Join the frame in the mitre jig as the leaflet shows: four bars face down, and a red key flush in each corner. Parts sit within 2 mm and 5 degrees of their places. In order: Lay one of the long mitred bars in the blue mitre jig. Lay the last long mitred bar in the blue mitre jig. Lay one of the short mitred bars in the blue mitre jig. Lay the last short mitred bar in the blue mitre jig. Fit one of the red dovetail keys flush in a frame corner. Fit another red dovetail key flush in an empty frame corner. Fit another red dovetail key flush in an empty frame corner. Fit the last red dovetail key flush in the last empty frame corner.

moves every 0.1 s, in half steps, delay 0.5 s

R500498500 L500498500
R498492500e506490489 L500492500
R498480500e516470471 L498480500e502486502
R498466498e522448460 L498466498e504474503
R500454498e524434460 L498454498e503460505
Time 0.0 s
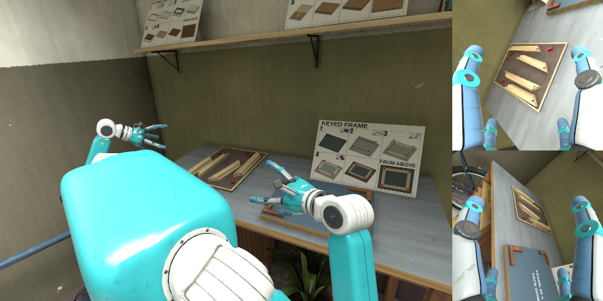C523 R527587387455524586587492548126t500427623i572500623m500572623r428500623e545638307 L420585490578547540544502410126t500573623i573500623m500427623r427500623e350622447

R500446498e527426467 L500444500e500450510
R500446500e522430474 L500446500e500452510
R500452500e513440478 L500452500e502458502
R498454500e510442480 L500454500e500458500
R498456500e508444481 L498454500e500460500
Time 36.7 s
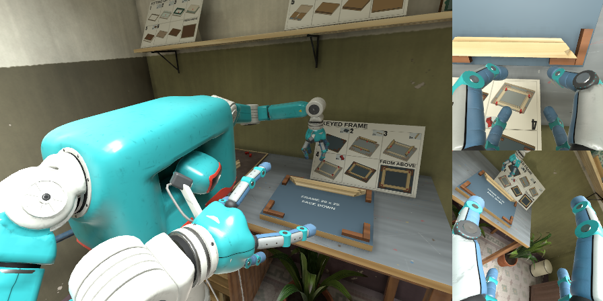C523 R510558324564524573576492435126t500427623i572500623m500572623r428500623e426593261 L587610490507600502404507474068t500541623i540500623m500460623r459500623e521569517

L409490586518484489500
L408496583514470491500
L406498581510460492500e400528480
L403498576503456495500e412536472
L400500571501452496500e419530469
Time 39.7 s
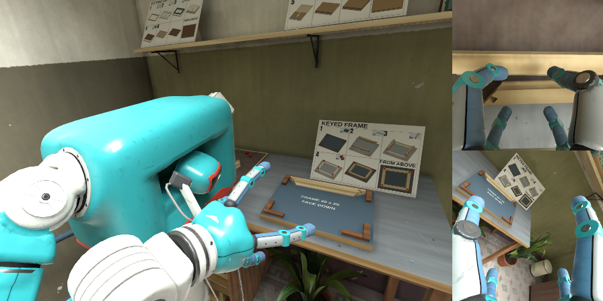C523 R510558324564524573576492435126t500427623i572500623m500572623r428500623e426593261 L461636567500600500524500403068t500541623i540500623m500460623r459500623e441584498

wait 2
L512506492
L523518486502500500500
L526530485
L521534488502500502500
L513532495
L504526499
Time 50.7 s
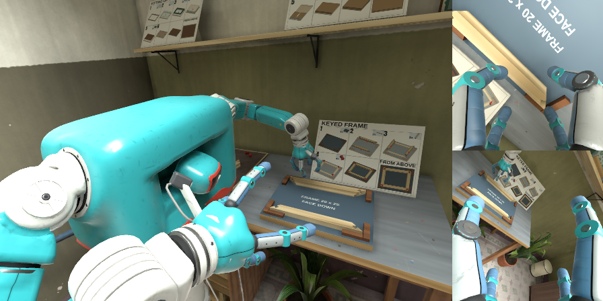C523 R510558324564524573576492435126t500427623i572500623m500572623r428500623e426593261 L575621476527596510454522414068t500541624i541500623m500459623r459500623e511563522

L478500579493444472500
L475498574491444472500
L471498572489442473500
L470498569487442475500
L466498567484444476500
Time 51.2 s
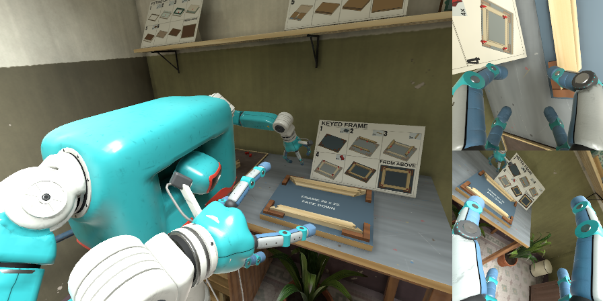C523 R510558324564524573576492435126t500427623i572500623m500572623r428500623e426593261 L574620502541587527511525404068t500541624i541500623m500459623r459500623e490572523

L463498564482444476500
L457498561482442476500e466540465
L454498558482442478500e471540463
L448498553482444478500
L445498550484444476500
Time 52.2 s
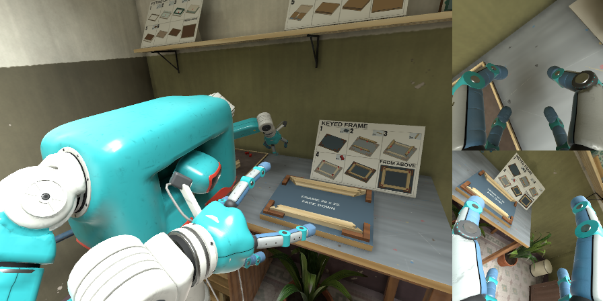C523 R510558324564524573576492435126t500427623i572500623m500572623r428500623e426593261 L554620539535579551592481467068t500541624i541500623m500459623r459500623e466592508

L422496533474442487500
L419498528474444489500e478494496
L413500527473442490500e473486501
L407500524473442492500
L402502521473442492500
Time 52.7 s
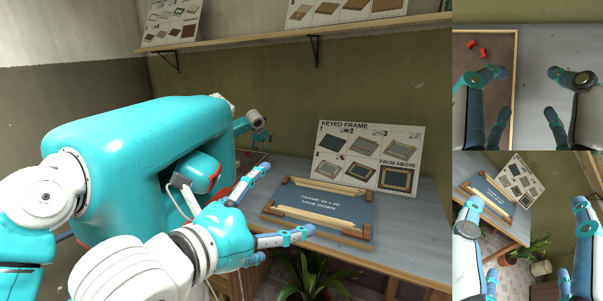C523 R510558324564524573576492435126t500427623i572500623m500572623r428500623e426593261 L537620550522584550590463522068t500541624i541500623m500459623r459500623e461597501

L395506515475442495500e461478492
L389510512474442497500e457476489
L382516511475442495500
L382522507476444495500
L379528502478448496500
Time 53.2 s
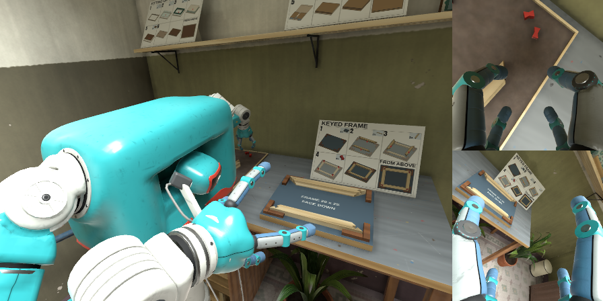C523 R510558324564524573576492435126t500427623i572500623m500572623r428500623e426593261 L511620558506594534555468577068t500541624i541500623m500459623r459500623e454596499

L378534498478452496500e472498476
L389536496480458496500e480500478
L407534493486468499500e484500480
L428528493494476501500
L450520496498484500500
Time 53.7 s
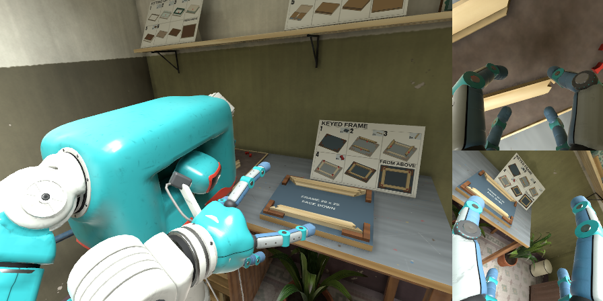C523 R510558324564524573576492435126t500427623i572500623m500572623r428500623e426593261 L483624560499599515511485598068t500541624i541500623m500459623r459500623e446593495

L472512498500492500500
L490504500
hold
hold
L487508505
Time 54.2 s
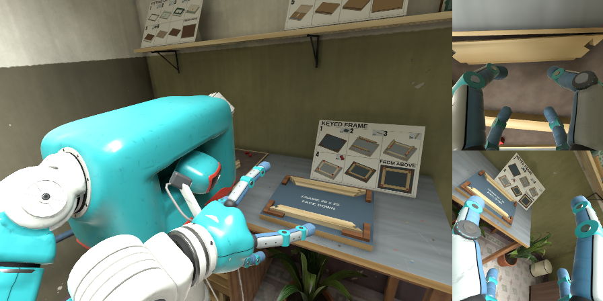C523 R510558324564524573576492435126t500427623i572500623m500572623r428500623e426593261 L457633558500600500476500597068t500541624i541500623m500459623r459500623e440592489

L473522513500500498500
L472532517
L479536514500500498500
L489534506
L496528501
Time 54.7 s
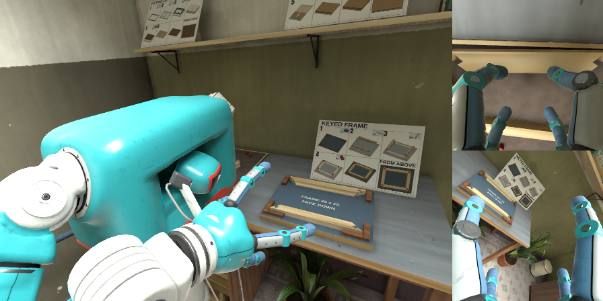C523 R510558324564524573576492435126t500427623i572500623m500572623r428500623e426593261 L453635558500600500472500596068t500541624i541500623m500459623r459500623e439592488

L500522500
L500516500
L502508500
hold
hold
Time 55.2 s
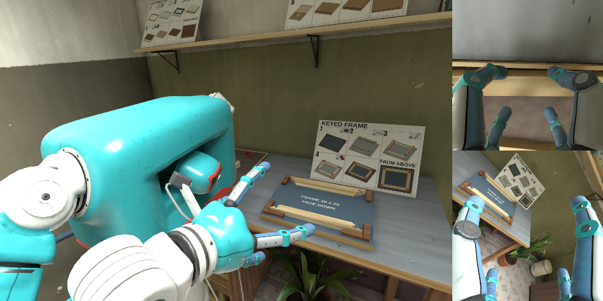C523 R510558324564524573576492435126t500427623i572500623m500572623r428500623e426593261 L447644561502600500472500596068t500541624i541500623m500459623r459500623e440592489

hold
L498496502t500491500i491500500m500508500r508500500
Lt500487500i488500500m500512500r512500500
Lt500487500i488500500m500512500r512500500
Lt500486500i487500500m500512500r498500500
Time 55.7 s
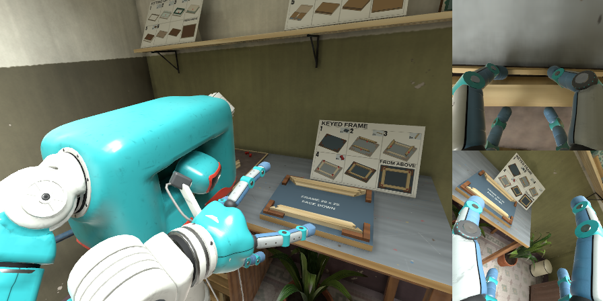C523 R510558324564524573576492435126t500427623i572500623m500572623r428500623e426593261 L447648561502600501472500596068t500541624i541500623m500459623r459500623e441593489

Lt500495498i494500498m500506498r507500498
Lt500489495i485500494m500516494r517500494
Lt500485492i477500490m500526489r528500490
L498494500t500484493i477500490m500527489r528500489
L498480500e498500498
L502462500m500525490r527500490e496496499
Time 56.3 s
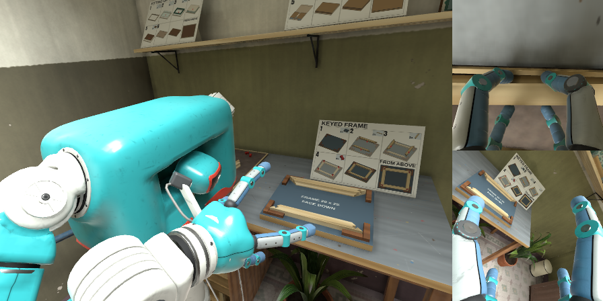C523 R510558324564524573576492435126t500427623i572500623m500572623r428500623e426593261 L447647561502600501472500596052t500530625i532500625m500465625r464500624e441593489

L521448496500506500500
L544440493500512500500
L577446483500522500500
L602452478500532500500e515510507
L614460472500538498500e522514511
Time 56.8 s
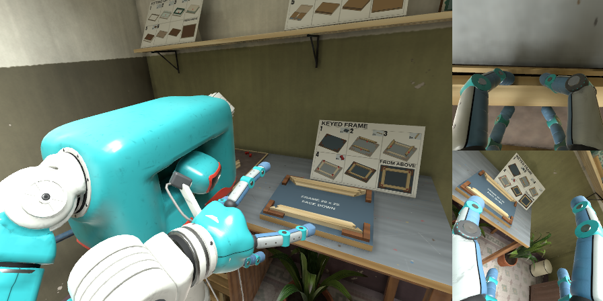C523 R510558324564524573576492435126t500427623i572500623m500572623r428500623e426593261 L447645561502600501472500596050t500529623i531500623m500466624r464500624e441593489

L614466470500540498500e525512515
L615474466500542500500
L616482462500546500500e521494525
L619488457502550500500e523492529
L615494454500552500500e530496531
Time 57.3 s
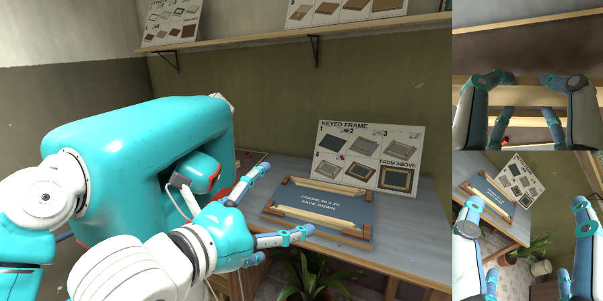C523 R510558324565524573576492435126t500427623i572500623m500572623r428500623e426593261 L465632557501600501491499600050t500529623i531500623m500466624r464500624e441593490

L614496450500554498500e531488537
L613496447500556498500
L612496443500558500500e547488542
L610494441500558500500e552480547
L606494438500560500500
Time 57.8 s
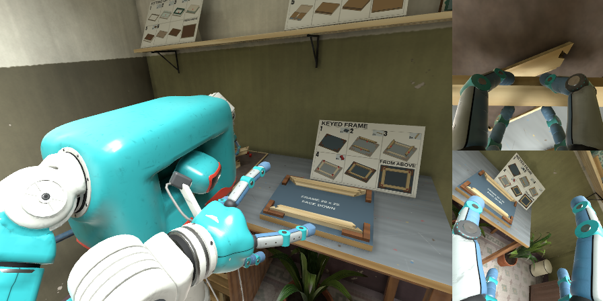C523 R510558324565524573576492435126t500427623i572500623m500572623r428500623e426593261 L496628547501600501533499594050t500529623i531500623m500466624r464500624e447593496

L605494434500562500500e569480543
L604496429500562500500e575474544
L601496427500560500500
L597494424500560498500e589472532
L596494421500562498500e596468528
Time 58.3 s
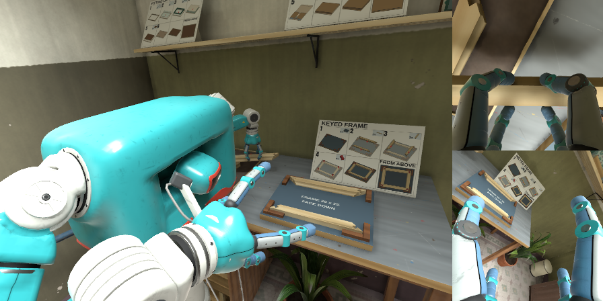C523 R510558324565524573576492435126t500427623i572500623m500572623r428500623e426593261 L527628532501600501577499564050t500529623i531500623m500466624r464500624e459590507

L592494419500562500500e603480515
L591494414500560500500
L587494412502560500500
L584494409500558500500
L580494408500556500500e606498471
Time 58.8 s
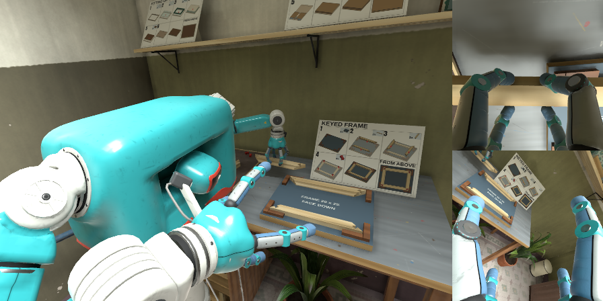C523 R510558324565524573576492435126t500427623i572500623m500572623r428500623e426593261 L554628513501600500599499512050t500529623i531500623m500466624r464500624e481584517

L578494406500556500500e602502461
L577494401500554500500e602502451
L573496401500552500500e595504444
L570498398500548498500t500489496i485500494m500517493r516500494e591510435
L566500395498546498500t500493499i493500499m500508499r507500499e585514425
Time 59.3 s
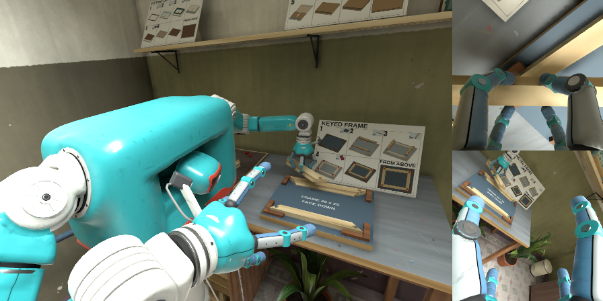C523 R510558324565524573576492435126t500427623i572500623m500572623r428500623e426593261 L578629489500600500590500457050t500529623i531500623m500466624r464500624e510580517

L497498505500498500500t500509506i511500508m500489508r489500508e495500503
Lt500509505i510500507m500489507r489500507
R493496507 Lt500501502i500500502m500500502r500500502
Lt500489495i486500493m500515493r515500493
Lt500487494i482500491m500518491r518500491
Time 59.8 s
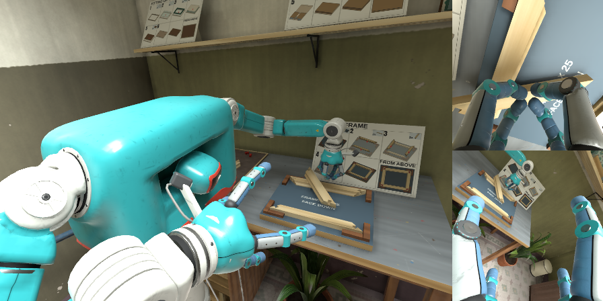C523 R510558324565524573576492435126t500427623i572500623m500572623r428500623e426593261 L598629462500600501560501420009t500513617i509500614m500491614r490500614e536581503

Lt500508503i511500504m500490504r490500504
L478502508503494496500t500521506i524500507m500477507r476500507
L454510513509484494500t500528505i532500506m500470505r469500506
L449518512512480490500t500521501i525500502m500476502r475500502
L457524512512478490500m500485500
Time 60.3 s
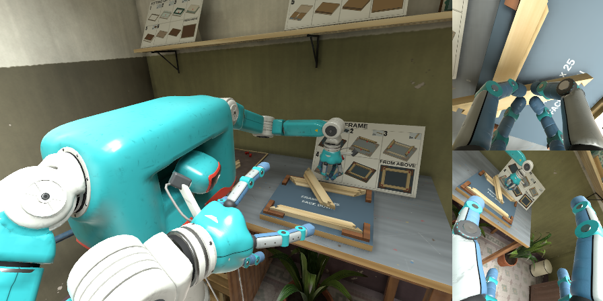C523 R510558324564524573576492435126t500427623i572500623m500572623r428500623e426593261 L596629465500600501564501423007t500512619i508500617m500492618r491500617e536581503

L472528509509484494500t500505500
L489528506i503500500
L499526504r499500500
L502522502
L500512502
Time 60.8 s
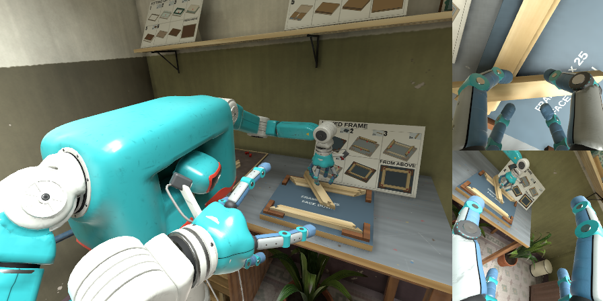C523 R510558324564524573576492435126t500427623i572500623m500572623r428500623e426593261 L588632467504600508572503431060t500538623i536500623m500464623r464500623e530582507

L500502502
hold
L500496500
Lt500498500i498500500m500502500r502500500
Lt500490500i490500500m500510500r510500500
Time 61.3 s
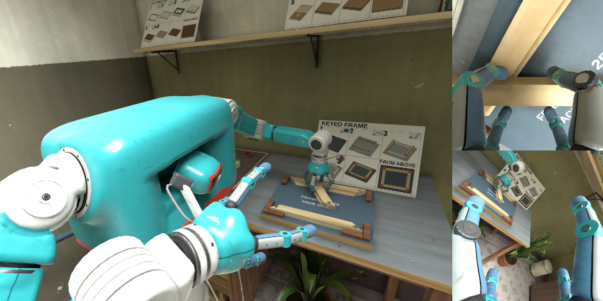C523 R510558324564524573576492435126t500427623i572500623m500572623r428500623e426593261 L586640469505599511576503435067t500541623i540500623m500460623r459500623e527585507

Lt500488500i488500500m500512500r512500500
Lt500487500i488500500m500512500r512500500
Lt500494500i496500500m500504500r504500500
L500496500t500494497i490500497m500511496r509500497
Lt500489495i481500493m500521492r516500494
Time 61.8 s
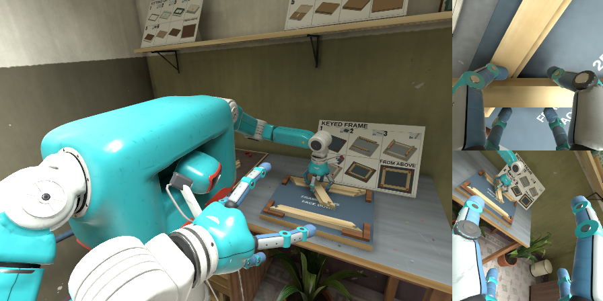C523 R510558324564524573576492435126t500427623i572500623m500572623r428500623e426593261 L586640469505599511576503435066t500540623i540500623m500460623r460500623e527585507

Lt500485493i477500490m500527489r521500491
Lt500486494r520500492
Lt500487495
L500498502m500526490
hold
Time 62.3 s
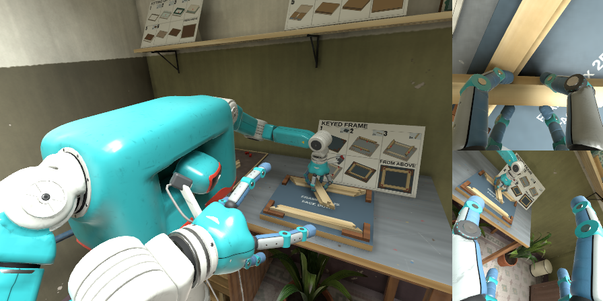C523 R510558324564524573576492435126t500427623i572500623m500572623r428500623e426593261 L586640469505599511576504435051t500530623i532500623m500466624r469500623e527585507

Li479499492r519499493
hold
hold
L498484500
L498466500i479499492r519499493
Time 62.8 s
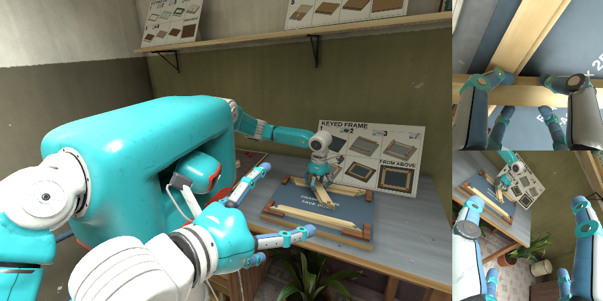C523 R510558324564524573576492435126t500427623i572500623m500572623r428500623e426593261 L586640469505599511576503435049t500528622i531500623m500466624r470500622e527585507

L509456487500504500500i478499492r519499493e517492495
L525454468498512502500i478499492r519498493
L547460440495526505500i479498492r519498493
L563468419494538507500i479498492r519498493
L572480406494546509500i479498492r519498493
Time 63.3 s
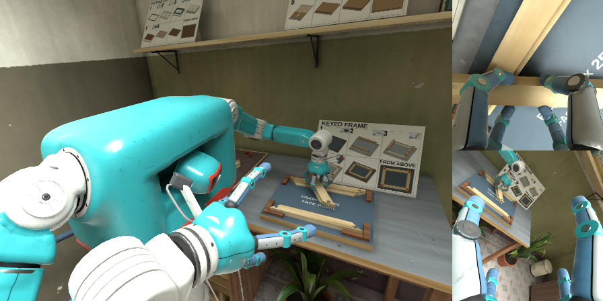C523 R510558324564524573576492435126t500427623i572500623m500572623r428500623e426593261 L586638469505599512576504435049t500528622i531500623m500466624r470500622e527584507

L575492403492550509500i479498492m501526490r519498493e579506412
L567502410493546507500i479498491m501526489r519498493e565510413
L556512424493536503500t500488496i479498492m501526489r519498493
L544516444496524501500i479498492m501526489r519498493
L530516461496516499500i479497492m501526489r519497493
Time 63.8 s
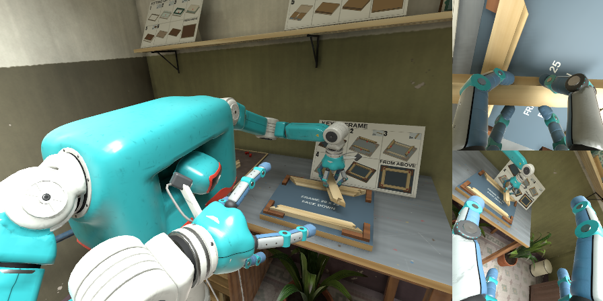C523 R510558324565524573576492435126t500427623i572500623m500572623r428500623e426593261 L597629455503600507559504419049t500528622i531500623m500466624r470500622e539582500

L517510479498510500500i479497491m501526489r518497493
L504502493i479497491m501526489r518497493
Li479497492m501526489r518497493
L498496502i479497492m501526489r518497493
Li479497492m501526489r518497493
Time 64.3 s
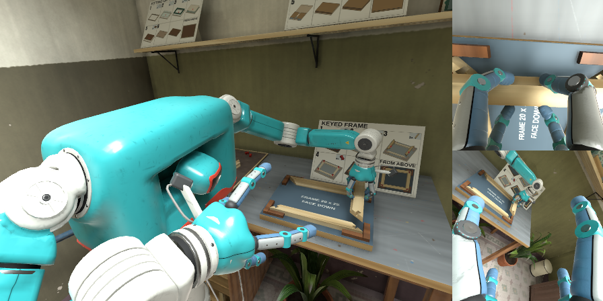C523 R510558324565524573576492435126t500427623i572500623m500572623r428500623e426593261 L612633434500600501529501404049t500528622i531500623m500466624r470500622e555583479

L498506500498496502500i479497492m501526489r518497493
L494518499497494504500i479497492m502526489r518497493
L492522498i479496492m502526489r518496493
L496518499500498502500i479496492m502526489r518496493
L498512500i479496492m502526489r518496493
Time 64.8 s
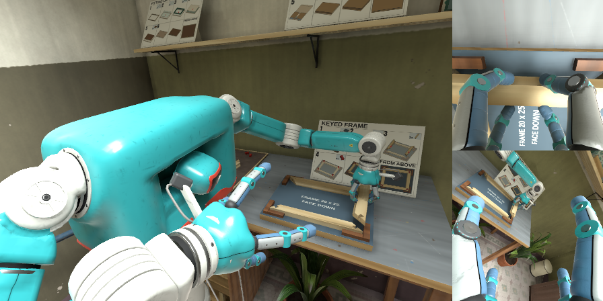C523 R510558324564524573576492435126t500427623i572500623m500572623r428500623e426593261 L614634432500600500526500403049t500528622i531500622m500466624r470500622e557584476

L498506500i479496492m502526489r518496493
L495502503i479496492m502526489r518496493
L493500505i479496492m502526489r518496493
L495500503t500489496i479496492m502526489r518496493
L498504502i479496492m502526489r518496493
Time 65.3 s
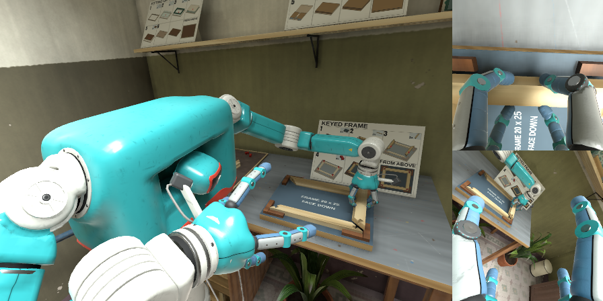C523 R510558324564524573576492435126t500427623i572500623m500572623r428500623e426593261 L613640432497600499529500404049t500528622i531500622m500466624r470500622e556586475

L498508502i479496492m502526489r518496493
L498512502i479496492m502526489r518496493
L500510500i479496492m502526489r518496493
L500508500i479496492m502526489r518496493
L500504500i479496492m502526489r518496493
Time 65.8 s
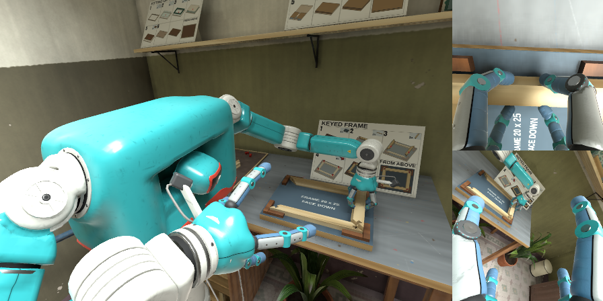C523 R510558324564524573576492435126t500427623i572500623m500572623r428500623e426593261 L612641432498600499529500404049t500528622i531500622m500466624r470500622e555586475

Li479496492m502526488r518496493
Li479496492m502526489r518495494
Li479495492m502526489r518495494
Li479495492m502527489r517495494
Li479495492m502527489r517495494
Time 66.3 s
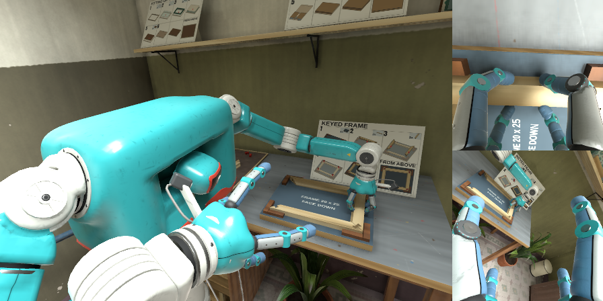C523 R510558324564524573576492435126t500427623i572500623m500572623r428500623e426593261 L612644432498600499529500404049t500528622i531500622m500466624r470500622e555587475

Li479495492m502527489r517495494
Li479495492m502527489r517495494
Li479495492m502527489r517495494
Lt500495499i489497497m501514496r509497498
Lt500499500i499500500m500501500r501500500
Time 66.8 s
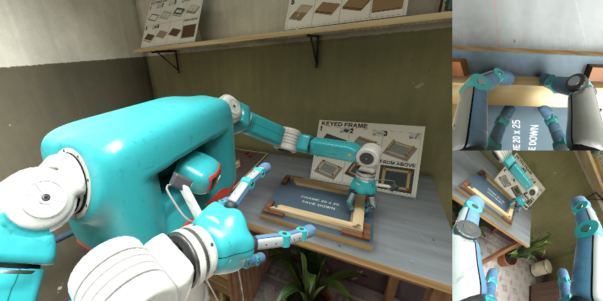C523 R510558324564524573576492435126t500427623i572500623m500572623r428500623e426593261 L612644432497600499530500404049t500528622i531500622m500466623r470500622e555587475

Lt500501500i501500500m500498500r499500500
Lt500503500i502500500m500497500r497500500
L500498500t500504500i503500500m500496500r496500500
Lt500509500i508500500m500493500r492500501
Lt500508500i509500500m500496500r490500501
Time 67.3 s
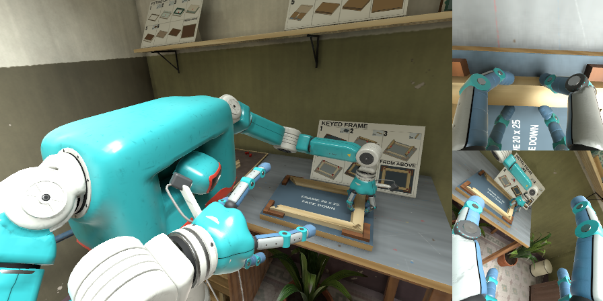C523 R510558324564524573576492435126t500427623i572500623m500572623r428500623e426593261 L612644432497600499529500404050t500529623i531500623m500466624r470500622e555587475

Lt500506500i506500500r489500501
Li502500500r490500500
Lr492500500
Lt500501500r499500500
Lr503500500
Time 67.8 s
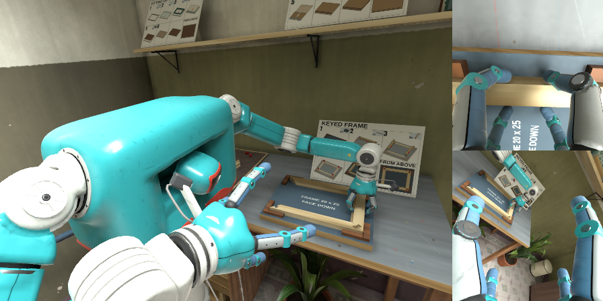C523 R510558324564524573576492435126t500427623i572500623m500572623r428500623e426593261 L612644432497600499529500404062t500536623i537500623m500461624r466500622e555587475

hold
L500494502
L500484502
L498466500
L498450512500496498500
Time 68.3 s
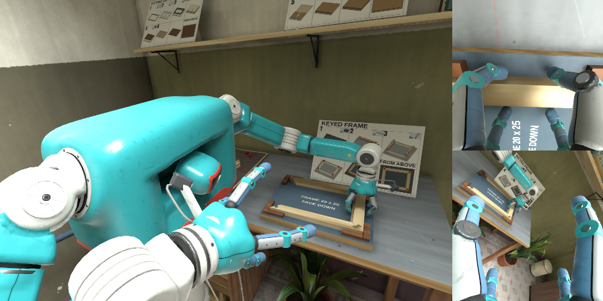C523 R510558324564524573576492435126t500427623i572500623m500572623r428500623e426593261 L612645432497600499529500404067t500540623i541500623m500460624r456500623e555588475

L495440534500490498500
L489440565500480492500
L481444594498470479500e451480592
L475448613498462471500e429478606
L470454616500458469500e420474602
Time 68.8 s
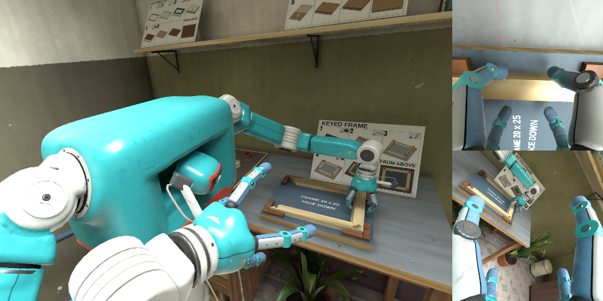C523 R510558324564524573576492435126t500427623i572500623m500572623r428500623e426593261 L612640432498600499529500404068t500541623i541500623m500460624r459500623e555586475

L467460614500454467500e412474592
L461470610499450465500e402484580
L458480608499448463500e395496566
L452488605499446463500e392510549
L449494598499446465500e389522535
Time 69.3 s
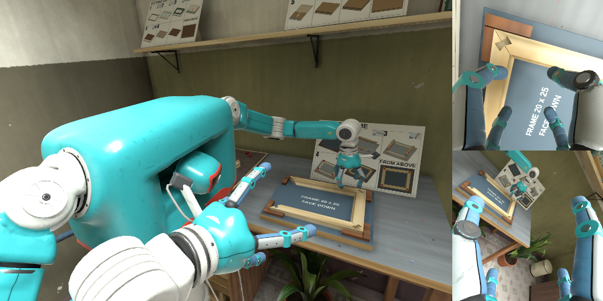C523 R510558324564524573576492435126t500427623i572500623m500572623r428500623e426593261 L608626455514599500552493415068t500541623i541500623m500460624r459500623e546580495

L446498593497444467500e390532518
L441500590494444468500e393538505
L433500588493442472500
L428500585488440477500
L424498581483440482500
